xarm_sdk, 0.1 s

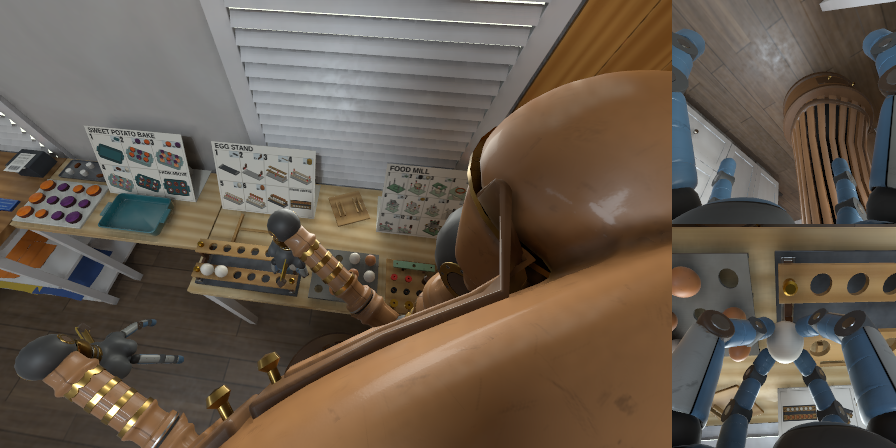R 447 -107 148, 6 1 -100, 100 6 6, 36, tips 0 -27 179, 30 1 179, 0 29 179, -27 0 179. L 435 418 131, 0 0 -100, 86 -50 0, 195, tips 0 110 179, 110 0 179, 0 -110 179, -110 0 179. Base. Camera 89 -36 991, 42 -28 -86, -56 -83 0
right.set_servo_cartesian([446.9, -106.5, 147.8, 176.3, -0.6, 93.5])
right.set_gripper_position(159)
right.move_thumb(0.0, -27.4, 179.5)
right.move_index(29.6, 0.9, 179.1)
right.move_middle(0.1, 28.6, 178.6)
right.move_ring(-26.8, 0.3, 178.9)
left.set_servo_cartesian([434.8, 417.7, 130.9, -179.9, 0.2, 59.8])
left.set_gripper_position(850)
left.move_thumb(0.0, 109.8, 178.8)
left.move_index(109.8, 0.0, 178.8)
left.move_middle(0.0, -109.8, 178.8)
left.move_ring(-109.8, 0.0, 178.8)
base.move(0.0, 0.0, 0.0)

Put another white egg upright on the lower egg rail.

right.set_servo_cartesian([471.5, -63.6, 150.2, 176.2, -1.1, 93.7])
right.set_gripper_position(93)
right.move_thumb(0.0, -17.7, 175.3)
right.move_index(15.8, -0.1, 173.2)
right.move_middle(0.3, 16.8, 173.5)
right.move_ring(-14.9, -0.6, 173.8)
left.set_servo_cartesian([434.8, 417.7, 130.9, -180.0, 0.2, 59.8])
base.move(-0.1, 0.0, 0.0)
